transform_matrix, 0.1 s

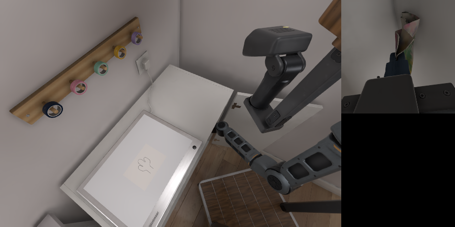R 707 277 539, 65 66 -38, -26 -28 -92, 3. Camera 242 479 1446, 51 -9 -85, -22 -97 -4
matrix: 0.715 -0.265 0.647 0.707 -0.699 -0.276 0.660 0.277 0.004 -0.924 -0.382 0.539; gripper: 0.003

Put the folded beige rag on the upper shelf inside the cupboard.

matrix: 0.715 -0.306 0.629 0.691 -0.699 -0.317 0.641 0.259 0.003 -0.898 -0.440 0.519; gripper: 0.000
